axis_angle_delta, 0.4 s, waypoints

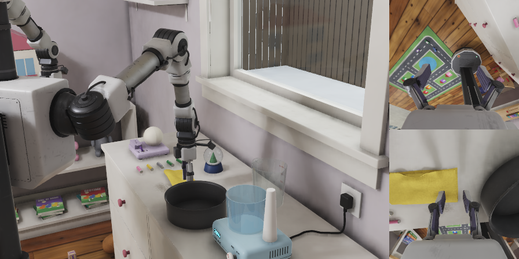R 551 -322 911, 0 0 -100, -79 -61 0, 40. L 563 244 1145, 0 0 -100, 0 -100 0, 96. Camera -882 -925 1640, 88 35 -33, 36 -93 -3

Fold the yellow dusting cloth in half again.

right position: 0.0 0.2 -3.7
left position: 0.0 0.0 0.0; rotation: -0.20 -0.86 0.47 0.1
